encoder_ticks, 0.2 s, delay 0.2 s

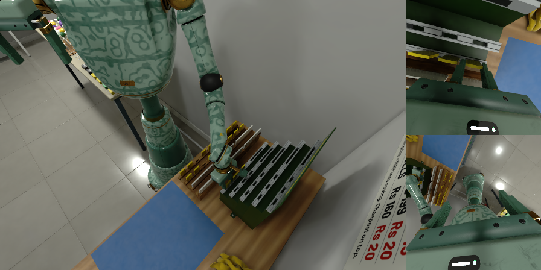R joints 122 25 -93 106 -96 112 -136, 341 -65 715, 0 0 -100, 0 -100 0, 110. L joints 15 18 -4 61 31 -79 68, 430 408 167, 16 18 -97, 74 -67 0, 35. Torso joints 711. Base. Camera 728 337 959, -57 -4 -82, -3 100 -3
3436,2327,988,3253,957,3325,505,110,2219,2254,2000,2745,2400,1155,2825,35,711,0,0,2048

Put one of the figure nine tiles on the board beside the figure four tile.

3436,2327,988,3253,957,3325,505,110,2220,2254,2001,2744,2402,1152,2825,50,711,0,0,2048
